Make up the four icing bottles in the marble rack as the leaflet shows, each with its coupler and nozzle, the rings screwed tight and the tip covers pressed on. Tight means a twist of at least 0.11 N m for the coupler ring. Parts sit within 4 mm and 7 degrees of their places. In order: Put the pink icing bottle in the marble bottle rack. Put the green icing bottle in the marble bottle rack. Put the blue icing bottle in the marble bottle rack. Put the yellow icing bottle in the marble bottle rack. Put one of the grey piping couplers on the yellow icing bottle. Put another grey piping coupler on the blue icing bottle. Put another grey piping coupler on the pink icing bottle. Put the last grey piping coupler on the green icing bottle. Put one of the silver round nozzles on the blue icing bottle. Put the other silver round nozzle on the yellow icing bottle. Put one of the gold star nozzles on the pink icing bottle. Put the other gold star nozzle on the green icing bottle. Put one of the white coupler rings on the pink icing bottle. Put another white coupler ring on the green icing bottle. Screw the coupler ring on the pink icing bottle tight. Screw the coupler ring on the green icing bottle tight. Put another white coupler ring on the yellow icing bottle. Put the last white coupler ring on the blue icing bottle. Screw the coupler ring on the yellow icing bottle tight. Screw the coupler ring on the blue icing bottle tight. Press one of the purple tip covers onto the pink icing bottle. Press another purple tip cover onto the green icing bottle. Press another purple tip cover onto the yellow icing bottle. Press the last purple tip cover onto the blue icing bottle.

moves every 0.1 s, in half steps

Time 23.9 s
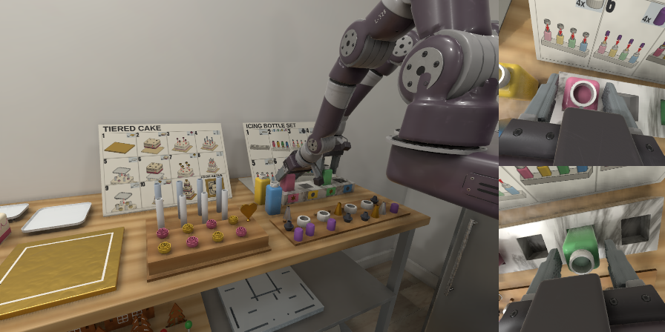C516 R579571474497600507591500542064e613462435 L537570459470572562591501542064e563469390

R501460496 L507428470485500499500
R500452494502502501500 L503418463483498500500
R493452491502504501500e504480495 L489428462477498504500e502418488
R484462486 L475448463473498509500
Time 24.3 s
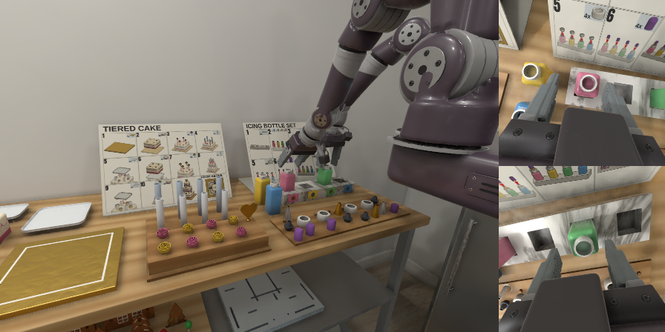C516 R579561473497600508592500540064e614455433 L536555452468579552590509542064e565453385

R472474477502502501500 L463464461470496512500
R464486470502504501500 L455476455465494513500
R456494462 L454480453466494511500
R453500459502504501500 L457484456469492503500
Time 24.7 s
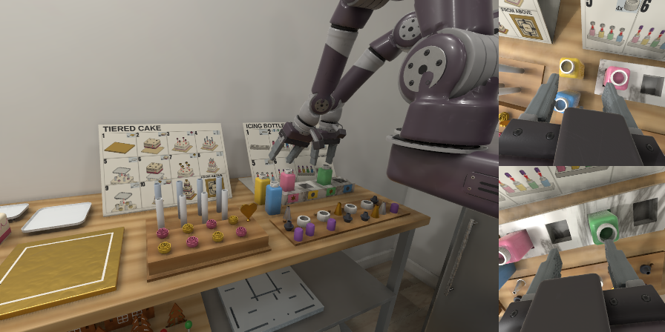C516 R570559467497600509593500538064e611453428 L527550444460586532588525541064e561440392

R456502458502504501500 L464486459474488490500
R458502457502504501500 L470490461477484481500
R458498459502504501500 L476494466481484476500
R456496458501504503500 L480498469485484477500
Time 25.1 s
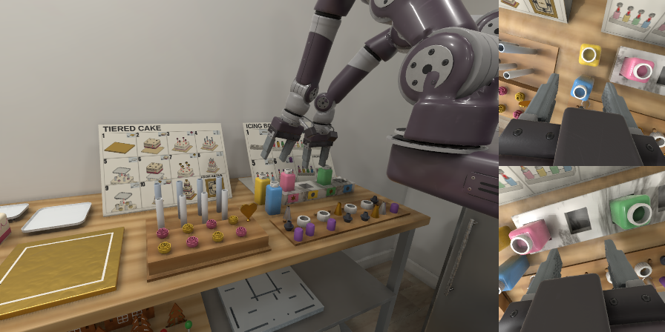C516 R562559459497599511594499535064e605455422 L521548437469593517586521546064e553433396

R454496457501504503500 L478496466485484477500
R454498457 L478496462484484475500
R456498458502502501500 L480496456487490478500
R457500461502504501500 L479498447491496484500
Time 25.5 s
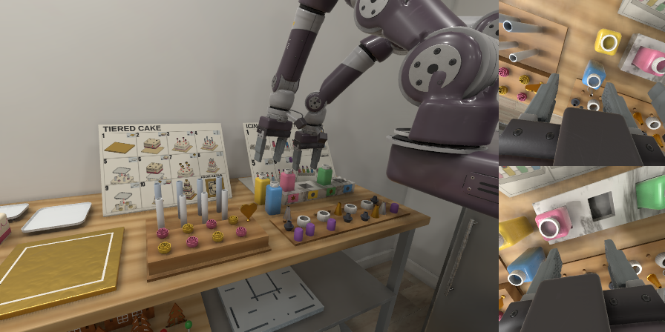C516 R551559449497599513595499533064e600457417 L516547428485599503584511553064e546432394

R458502463501504503500 L473498428495500490500
R454502464501504503500 L470498410498504493500
R453502459502504501500 L469498399498506495500
R454502457502504501500 L471496395498506495500
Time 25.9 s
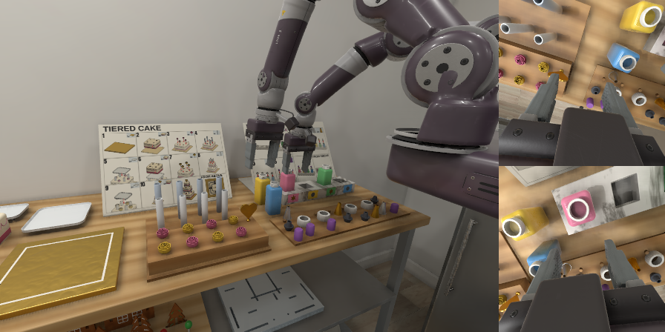C516 R542560442497599514595499530064e595462411 L510547412490600503586507551064e538429385

R455502460501504503500 L473496396498506495500
R456500462501504503500 L475496395498506495500
R458500463 L475496395498508495500
R463502463501502503500 L474498392498508495500
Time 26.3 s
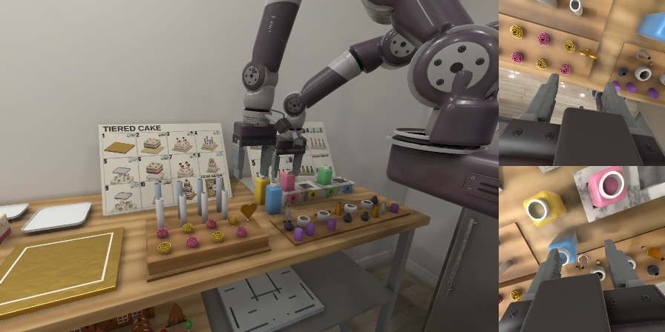C516 R531561433497599515596499527064e590468406 L503547387496600503589503546064e532426372

R468502467503504503500 L473498394498506495500
R473502471 L475496401497506497500
R482500479 L482496423497504497500
R490498486 L489498449496502499500
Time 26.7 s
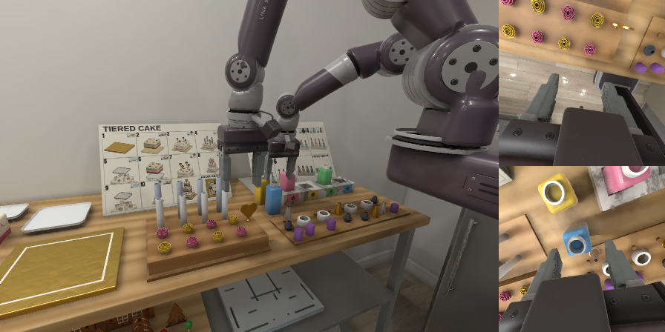C516 R525561428496599516597500525064e587472402 L498547369499600502590500543064e527426360

R496496494 L495500475496502499500
hold
hold
hold
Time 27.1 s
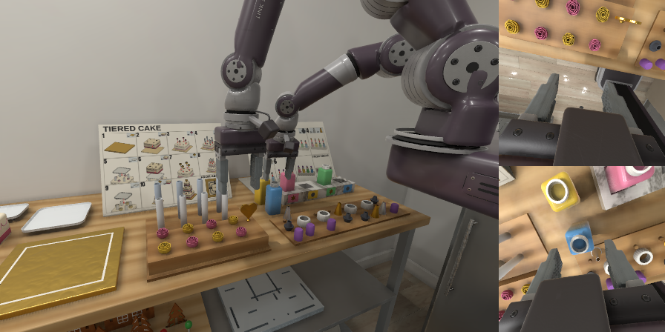C516 R525561427496599516597500525064e587473402 L497547367500600501591500542064e526426358

L503498497
hold
L505498498
R504498500
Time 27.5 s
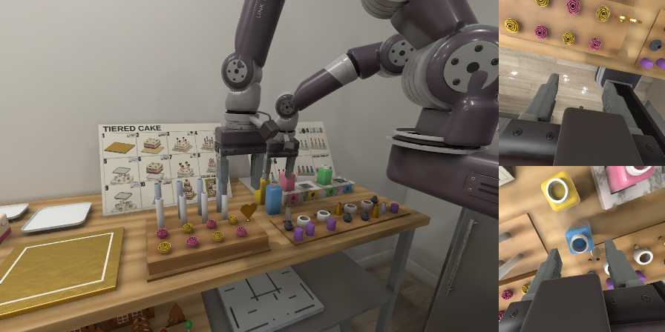C516 R525561427496599516597500525064e587473402 L497547367500600501591500542064e526426358

L504498500
hold
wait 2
L499500497
L493502497
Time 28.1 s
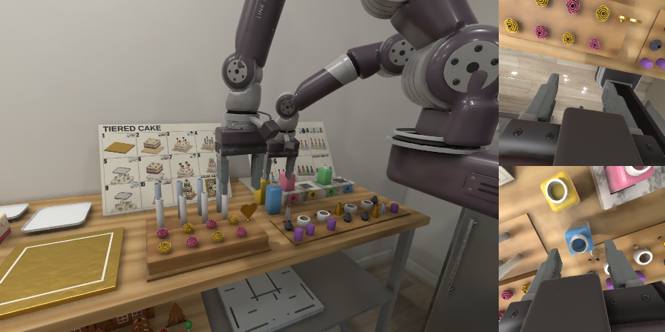C516 R525561427496599516597500525064e587473402 L497547367500600501591500542064e526426358

hold
hold
hold
hold
hold
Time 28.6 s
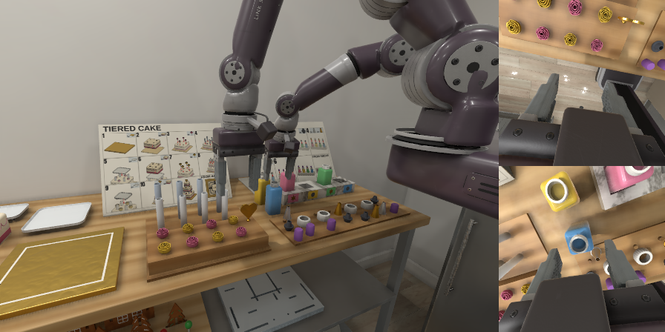C516 R525561427496599516597500525064e587473402 L496548367500600501591500542064e525427358

hold
L502498501
hold
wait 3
L501498496498500499500
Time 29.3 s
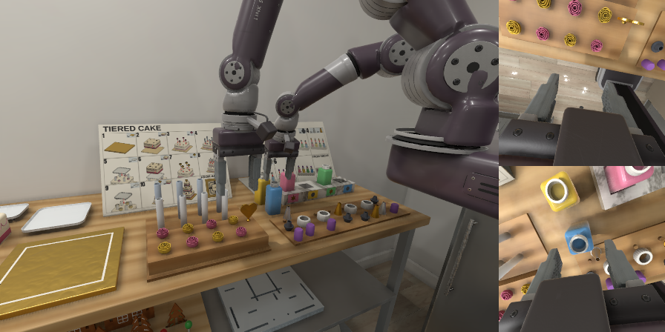C516 R525561427496599516597500525064e587473402 L496548367500600501591500542064e525427358

hold
L501500498
hold
L503498499
hold
L503498499
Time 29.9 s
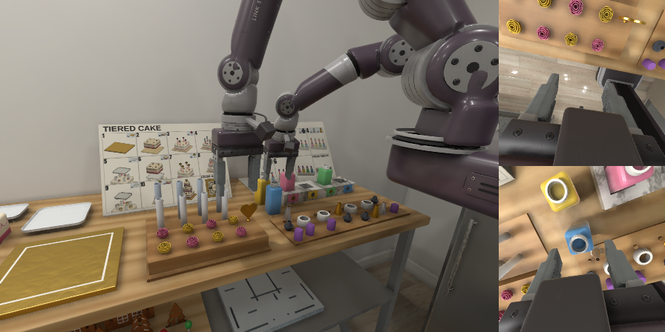C516 R525561427496599516597500525064e587473402 L496548367500600500591500542064e525427358

L503500499
hold
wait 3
L502498501
hold
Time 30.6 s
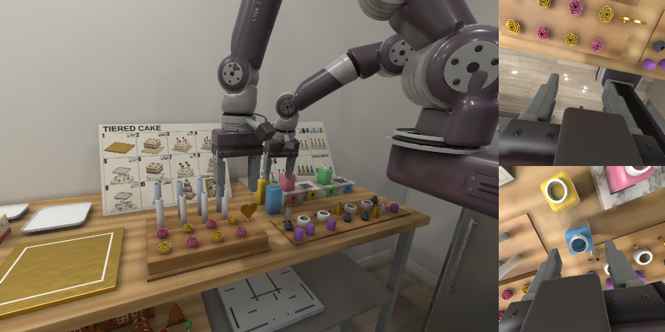C516 R525561427496599516597500525064e587473402 L496548367500600500591500542064e524427358

hold
hold
L503498497
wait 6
L504496500
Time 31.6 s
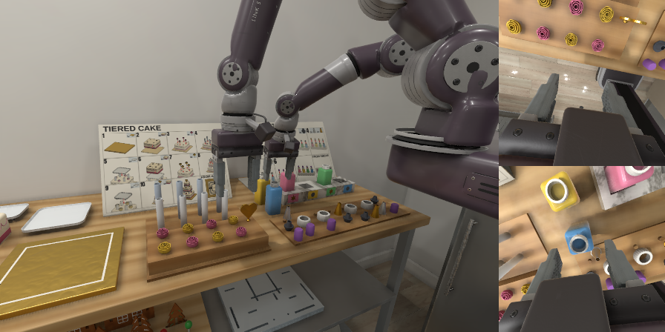C516 R525561427496599516597500525064e587473402 L496548367500600500591500542064e524427358

hold
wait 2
L502498501
hold
hold
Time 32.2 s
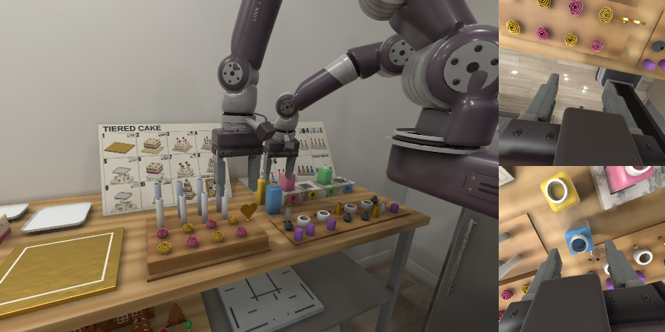C516 R525561427496599516597500525064e587473402 L496548367500600500591500542064e525427358

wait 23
L503496499
hold
hold
hold
hold
hold
hold
L504498500
hold
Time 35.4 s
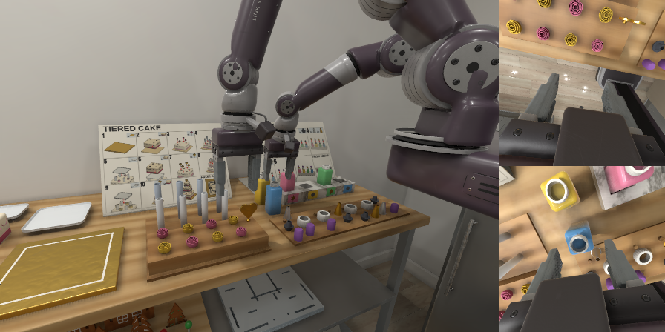C516 R525561427496599516597500525064e587473402 L496548367500600500591500542064e525427358

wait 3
L503500497
hold
L503498499
hold
hold
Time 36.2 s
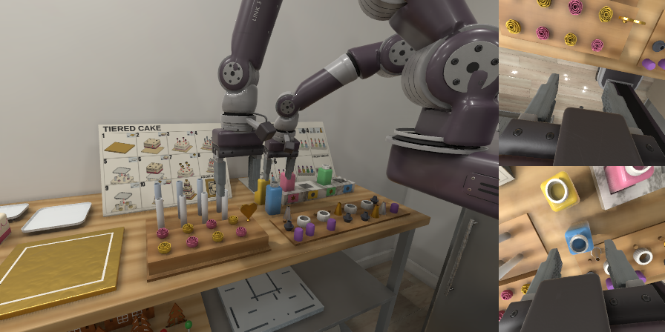C516 R525561427496599516597500525064e587473402 L496548367500600500591500542064e525427358

L503498499
hold
hold
hold
hold
hold
L503498499
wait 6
L501498498
hold
hold
hold
hold
L504498501
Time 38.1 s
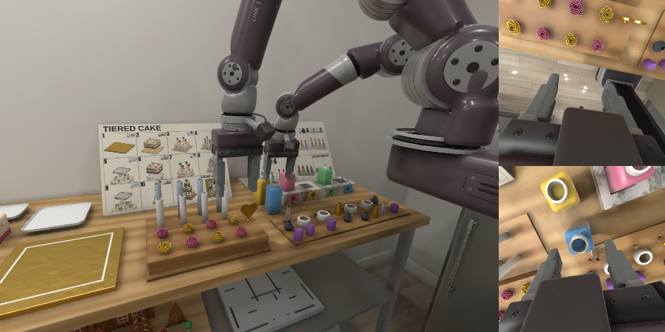C516 R525561427496599516597500525064e587473402 L496548367500600500591500542064e524427358

hold
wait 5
L503496497
hold
hold
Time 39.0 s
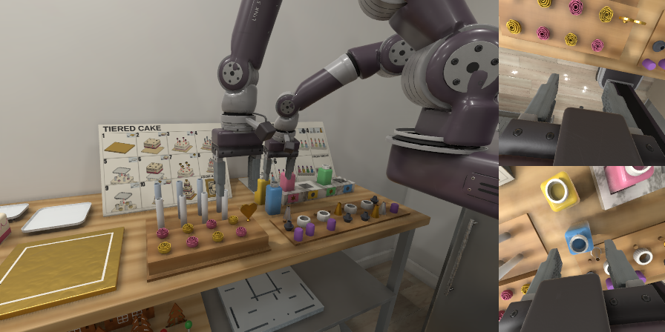C516 R525561427496599516597500525064e587473402 L496548367500600500591500542064e525427358

L503498499499498502500
hold
L504498500500500500500
hold
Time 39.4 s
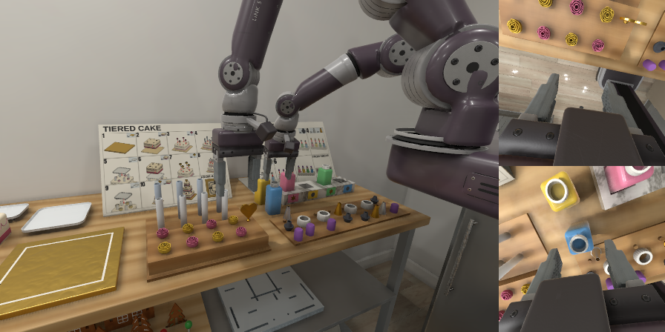C516 R525561427496599516597500525064e587473402 L496548367500600500590500543064e525427358

L503498499
hold
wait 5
L501498498
hold
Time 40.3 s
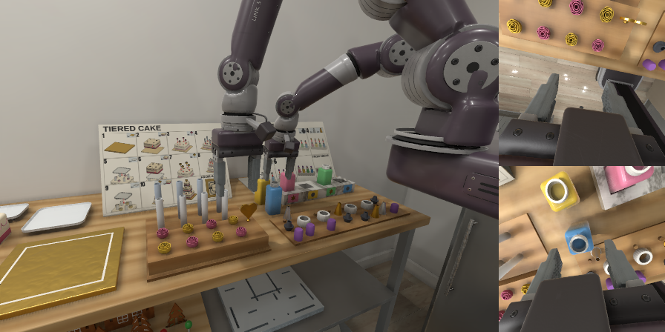C516 R525561427496599516597500525064e587473402 L496548367500600500590500543064e525427358

hold
hold
hold
L504498500
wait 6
L503496499
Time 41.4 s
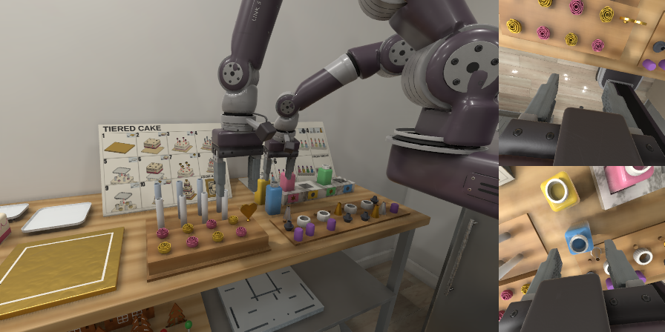C516 R525561427496599516597500525064e587473402 L496548367500600500590500543064e525427358

hold
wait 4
L502498501
hold
hold
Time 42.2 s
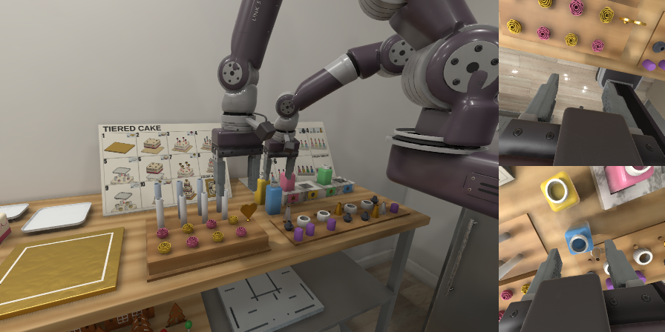C516 R525561427496599516597500525064e587473402 L496548367500600500590500543064e525427359

hold
hold
L503498497
hold
L503498499
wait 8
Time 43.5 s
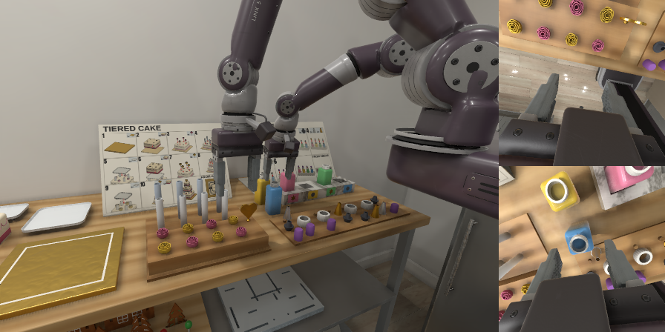C516 R525561427496599516597500525064e587473402 L496548367500600500590500543064e525427358

L501498498502502501500
hold
L503496499500500500500
hold
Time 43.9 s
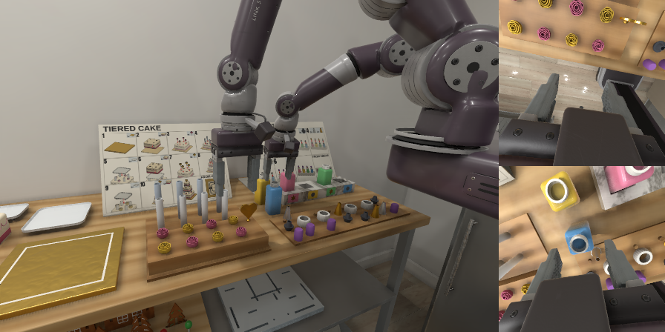C516 R525561427496599516597500525064e587473402 L495548367500600500591500542064e525427358

hold
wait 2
L503500499
hold
hold
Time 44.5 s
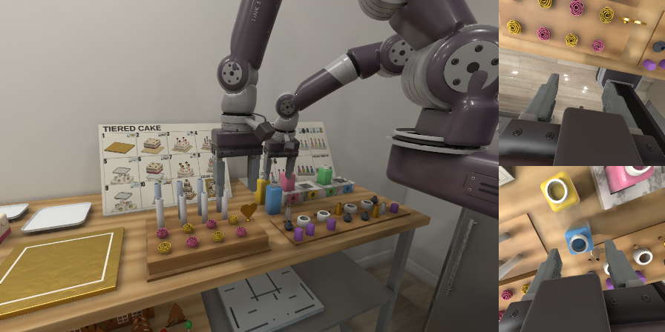C516 R525561427496599516597500525064e587473402 L495548367500600500591500542064e524427358

hold
hold
L504498501
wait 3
L503498497
hold
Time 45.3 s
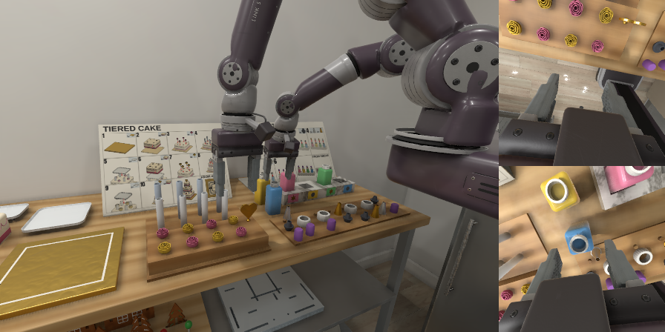C516 R525561427496599516597500525064e587473402 L495548367500600500591500542064e524427358

hold
hold
R499514502500494500500
R496530505502490501500
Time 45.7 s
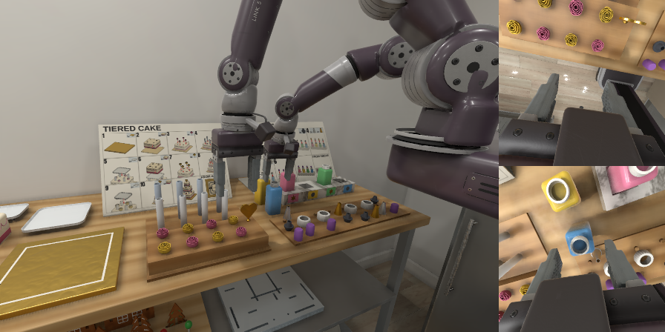C516 R524563428496599516596500528064e587474402 L496548367500600500591500542064e524427358

R496540505502490501500
R498542506500494500500
R500536504500496500500
R503526503
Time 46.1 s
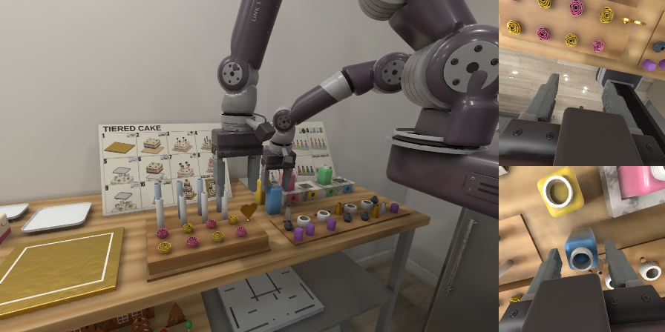C516 R523572429495599516595499532064e586483403 L495548367500600500591500542064e524427358

R504514501
R503506499499500502460
R503504499499500502460
R503502499502500501460
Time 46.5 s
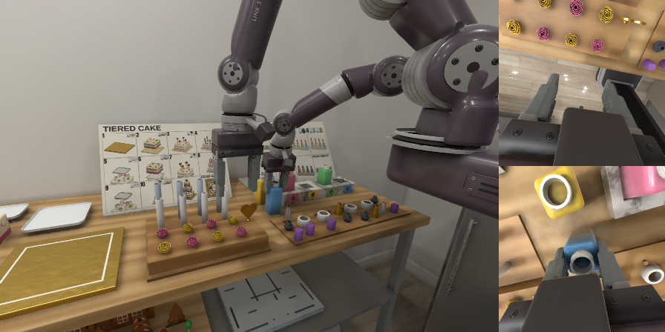C516 R523573429495599516595500532044e586484403 L496548367500600500591500542064e524427358

R503504499502500501490
R503504499500500500490 L503498503
R502504501500500500490 L510502525
R504500500 L517506553500498500500
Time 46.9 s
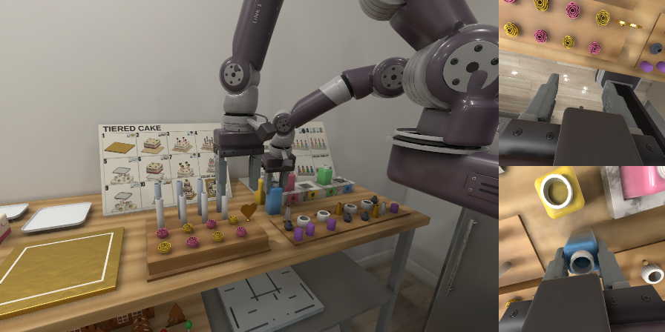C516 R523573429495599516595499532044e586485403 L497549370500600500591500542064e525427360

R506480500 L524512584
R514456503 L527516604500498500500
R528430510500498500500 L530516609502496501500
R551422519 L531514605502496501500
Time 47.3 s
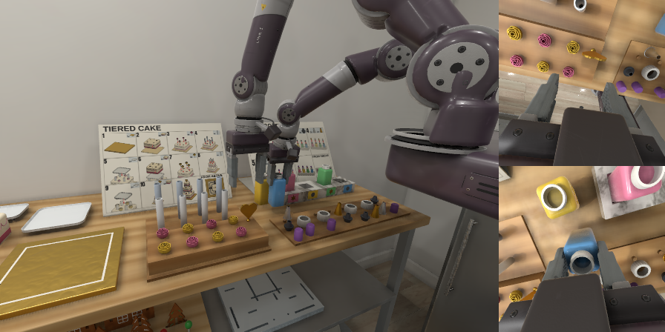C516 R527564431494598517594500533044e587475403 L501552392500600499589501545064e527431373

R571434533500496500500 L533514606
R588462543 L532516604503498499500
R595484548499498497500 L533520606503496499500
R595494548499498497500 L532520610
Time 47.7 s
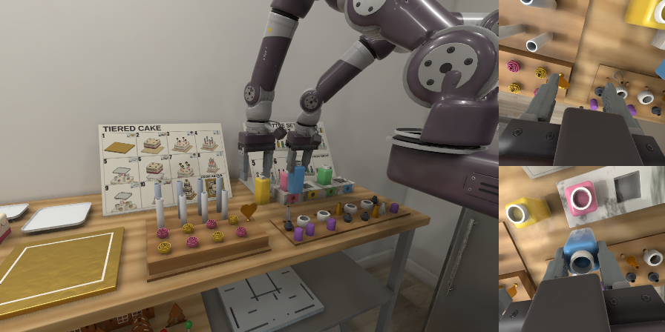C516 R545558440494599516594500535044e596457408 L508556414500600499588501547064e531437388

R596498551501496498500 L529520611502496501500
R598498551 L530518609
R599496550500498500500e541464539 L531516605502496501500e514528531
R600496548500498500500 L531512599e524546550
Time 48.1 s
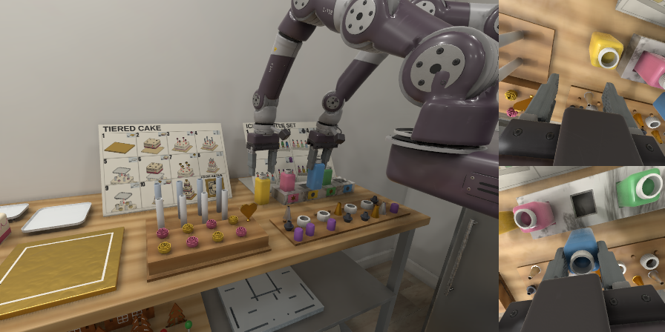C516 R565558451493598516593501537044e605449416 L513560437500600499587501549064e537446400

R603496549501498498500 L525510582502498501500
R603496551501498498500 L518508556
R601496550501496498500 L511504528
R598496551
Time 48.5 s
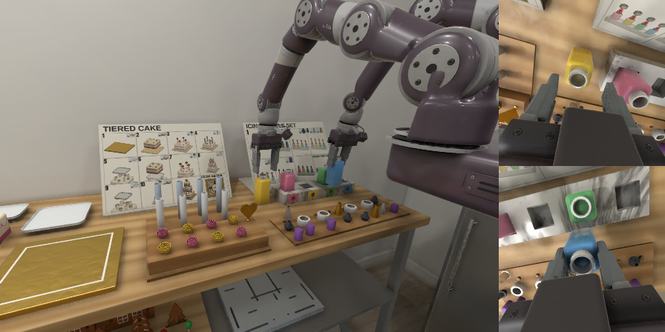C516 R583558460493598516592500539044e616443424 L516562447500600499587501550064e540453406

R592498556501498498500
R584502561501498498500
R562506574500496500500
R533510583
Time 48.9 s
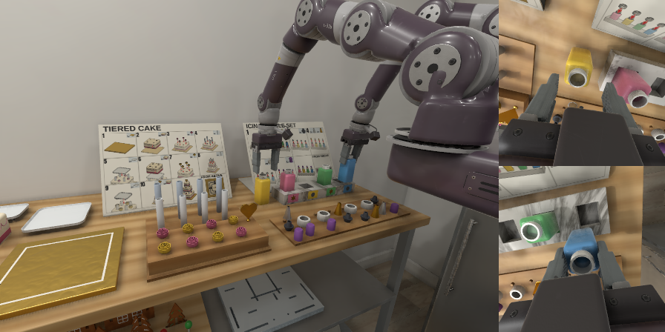C516 R600559476493599515591500542044e626444433 L516562447499600500587501550064e540452406

R507510573
R491506552503500499500
R490500526
hold
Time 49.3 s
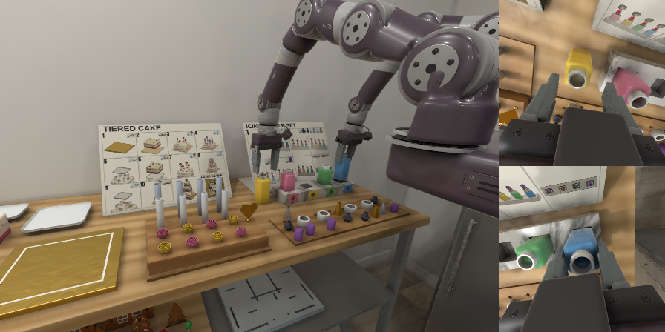C516 R599561486493599516591499542044e627449439 L516562447500600500587501550064e540452406

hold
hold
hold
hold
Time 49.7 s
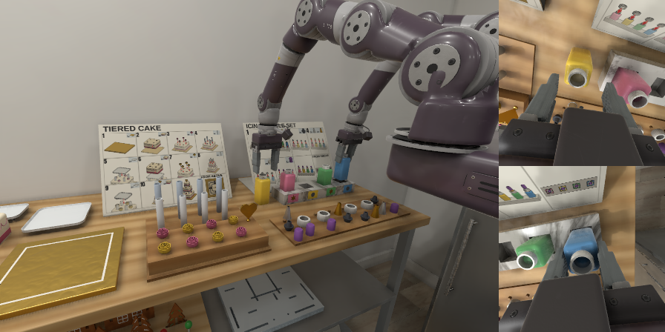C516 R599561485493599516591500542044e627449439 L516562447499600500587501550064e540452406

L499500497
R499498497
hold
hold
hold
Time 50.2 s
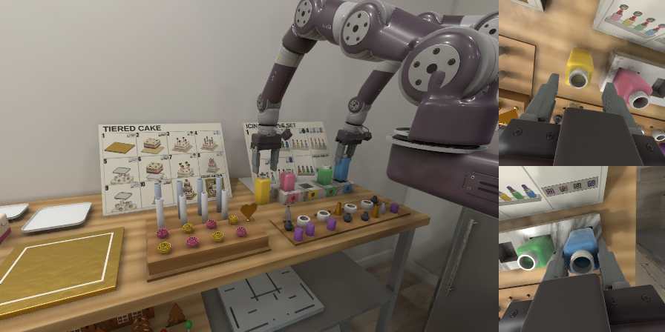C516 R599561485493599516591500542044e626450439 L516562447500600500587501550064e540453406

R503496499 L499514497
L497530497500502500500
R503496499 L495540496
L495542496
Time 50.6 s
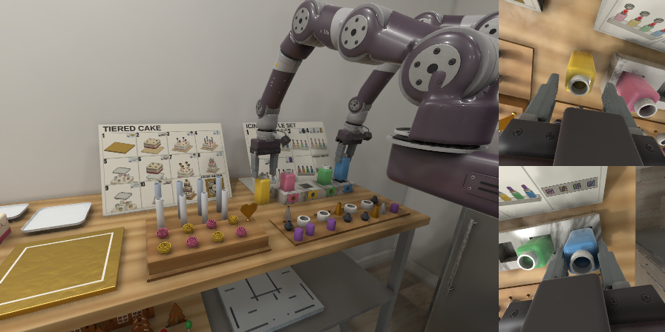C516 R599561485493599516591500542044e626450439 L515568447500600499587501549064e538457408

R503494497 L497536497
L499524497502500501500
L501514496
R501496496 L501506496502500501460
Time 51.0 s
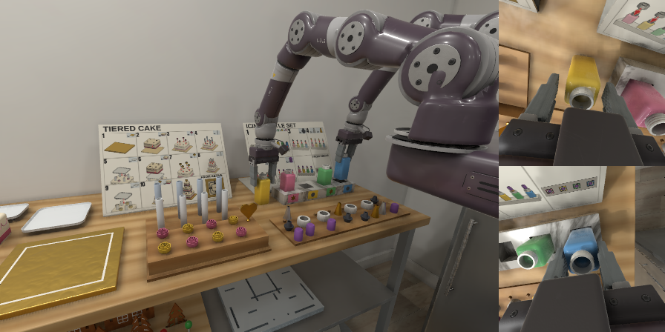C516 R599560485493599516591500542044e627449438 L515574446500600500587500549064e537462409

R501496496 L501502498500500500460
R501496496 L501500498500500500460
R501496496 L501500498500500500490
L501500498500500500490
